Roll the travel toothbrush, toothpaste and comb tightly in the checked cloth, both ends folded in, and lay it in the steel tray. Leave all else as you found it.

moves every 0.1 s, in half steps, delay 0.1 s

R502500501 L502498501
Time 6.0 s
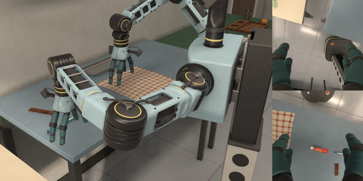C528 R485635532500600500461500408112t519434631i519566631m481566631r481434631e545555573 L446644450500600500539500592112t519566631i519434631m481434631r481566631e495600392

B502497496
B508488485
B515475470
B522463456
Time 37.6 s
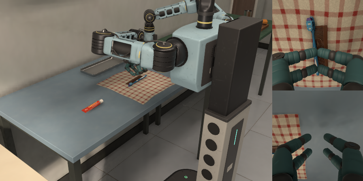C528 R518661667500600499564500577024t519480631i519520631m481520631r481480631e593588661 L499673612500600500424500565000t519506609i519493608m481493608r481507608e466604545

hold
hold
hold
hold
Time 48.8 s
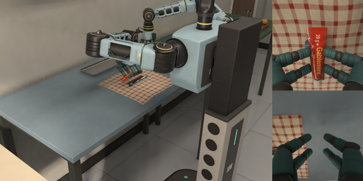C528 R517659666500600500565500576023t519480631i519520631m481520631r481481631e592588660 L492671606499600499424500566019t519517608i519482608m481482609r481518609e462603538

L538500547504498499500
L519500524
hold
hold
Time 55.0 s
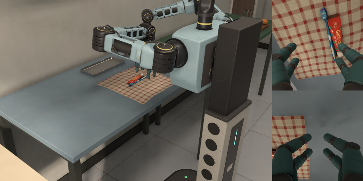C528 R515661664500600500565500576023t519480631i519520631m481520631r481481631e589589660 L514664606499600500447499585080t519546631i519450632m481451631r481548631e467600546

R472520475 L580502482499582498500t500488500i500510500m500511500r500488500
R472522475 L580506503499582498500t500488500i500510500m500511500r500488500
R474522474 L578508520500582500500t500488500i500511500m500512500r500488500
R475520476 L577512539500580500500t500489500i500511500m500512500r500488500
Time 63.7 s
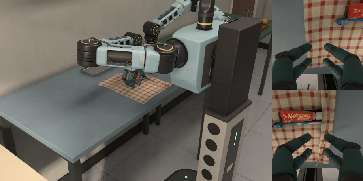C528 R520664612499600501565500576024t519480631i519521631m481520631r481480631e579581653 L494666575501600501565499576024t519521631i519480631m481480631r481520631e457602510

R515506390 L378510569e499500527
R492508388 L384510584
R469510390 L389510593
R452510395e414508429 L393510594
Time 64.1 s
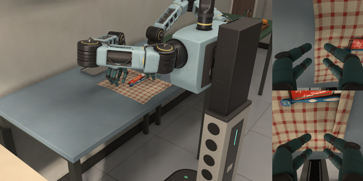C528 R522665595500600501565499576024t519480631i519521631m481520631r481480631e571580647 L474667586501600500565499576024t519521631i519480631m481480631r481520631e457602511

R442510398 L407510584
R437512401 L425506567
R435512402 L454504544
R434510404
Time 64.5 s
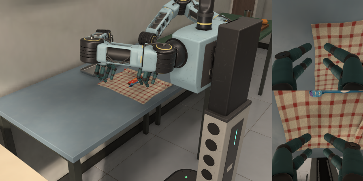C528 R512667579501600501565499576024t519480631i519521631m481520631r481480631e557581635 L460668599501600500565500576024t519521631i519480631m481480631r481520631e458603522

R440510413
R450508427
R470506450
R485502475
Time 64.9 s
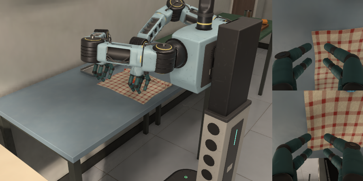C528 R503668565501600500565499576024t519480631i519521631m481520631r481480631e548586622 L458669600500600500565500576024t519521631i519480631m481480631r481520631e458604525

hold
hold
hold
hold
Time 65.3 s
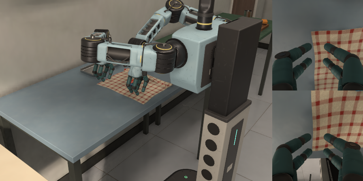C528 R501669563500600500565500576024t519480631i519521631m481520631r481480631e546587619 L458669601500600500565500576024t519521631i519480631m481480631r481520631e458604525

R502514501 L502514501
R505530503 L505530503
R505540505 L505540505
R505540505 L507540504
R505536503 L505536503
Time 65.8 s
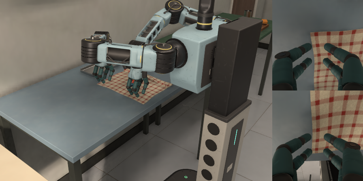C528 R502672564501600500565500576024t519480631i519521631m481520631r481480631e546589619 L458672601500600500565500576024t519521631i519480631m481480631r481520631e458605525

R504530501 L504528501
L504518499
R502510501
L502502501
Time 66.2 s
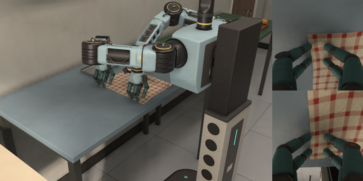C528 R502677564501600500565500576024t519480631i519521631m481520631r481480631e545591619 L458678601500600500565500576024t519521631i519480631m481480631r481520631e459607526

Lt500498499i500504499m500504499r500496499
Lt500493498i500511497m500511497r500489497
L502502499t500490497i500516494m500516494r500484494
Lm500513496r500487496
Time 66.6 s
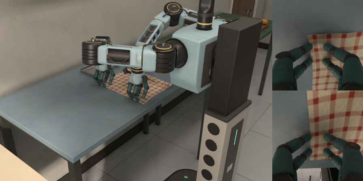C528 R502678564500600500565500576024t519480631i519520631m481520631r481480631e545592619 L459678602500600500565499576018t519518630i519484630m481483630r481517630e459608526

Lt500496500i500505499m500505499r500495499
Lt500500501i500499502m500499502r500501502
Lt500501502i500497503m500497502r500502502
Rt500505500i500495500m500496500r500504500 Lt500498500i500502500m500502500r500498500
R504500501 L504500501t500490496i500513494m500513494r500487494
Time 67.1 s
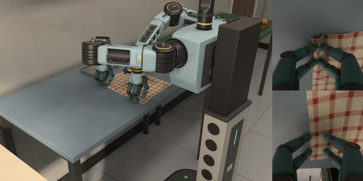C528 R502678564500600500565500576024t519480631i519520631m481520631r481480631e545592619 L458678601500600500565500576003t519512629i519492628m481491628r481508628e459608526

R505500503t500505500i500495500m500496500r500504500 L505500505t500483492i500523487m500523487r500477487
R505500505t500505500i500495500m500496500r500504500 L506498507t500484492i500523486m500523486r500477486
R508500506t500505500i500495500m500496500r500504500 L508498506
R508500506t500505500i500495500m500496500r500504500 L508498506
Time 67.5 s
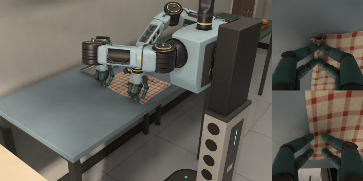C528 R502678564500600500565500576013t519486631i519515631m481516631r481484631e545591619 L459678602500600500565500576000t519509628i519494628m481493628r481507628e459608527

R508500506t500505500i500495500m500496500r500504500 L508498506
R508500506t500505500i500495500m500496500r500504500 L508498506
R508500506t500505500i500495500m500496500r500504500 L508498506
R508500506t500506500i500495500m500496500r500504500
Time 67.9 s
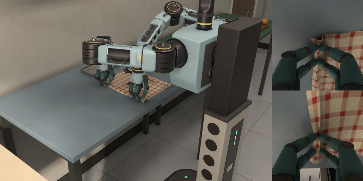C528 R503678565500600500565500576001t519492631i519510631m481511631r481488631e546591620 L460678603500600500565500576000t519509628i519494628m481493628r481507628e459608528

R508496506t500506500i500495500m500495500r500505500 L508494506
R508482506t500506499i500494500r500506500 L508482506
R514468513t500502499i500492499m500493499r500507499 L512468513
R524458527m500492499r500508499 L523458525
